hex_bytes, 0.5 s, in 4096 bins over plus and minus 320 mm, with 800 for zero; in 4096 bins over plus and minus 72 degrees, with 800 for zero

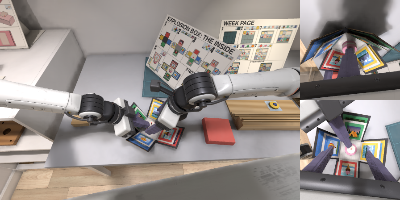R 19 460 238, -35 92 18, 45 0 89, 95. L -17 514 245, 56 81 18, -30 0 95, 0. Base. Head -10 54. Camera 564, 0 81 59, 100 0 0

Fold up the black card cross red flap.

7B37FB7C27FF7867FF4287DC8027E47FF7E2805FF7800800800800800
